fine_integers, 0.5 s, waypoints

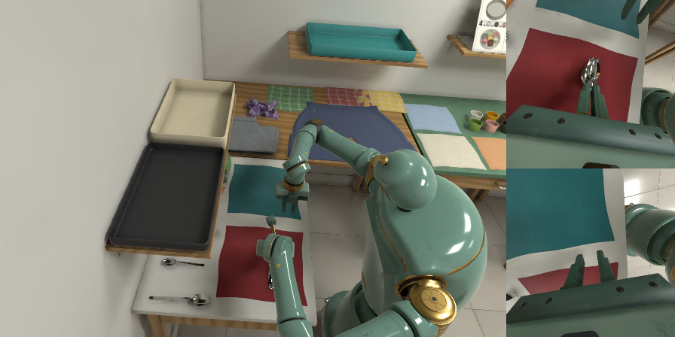R 436 -197 62, 0 0 -100, -100 0 0, 24. L 493 -21 59, 0 -57 -82, -100 0 0, 4. Base. Camera 578 648 1028, 0 -74 -68, -100 -5 5
43583,-19730,6163,-22252,22157,36,2443,49344,-2137,5865,18723,-18751,5900,432,0,0,0

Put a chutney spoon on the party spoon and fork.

43590,-19714,6170,-22239,22135,25,2443,49406,-2051,5028,18730,-18734,5901,20,-11,20,-6
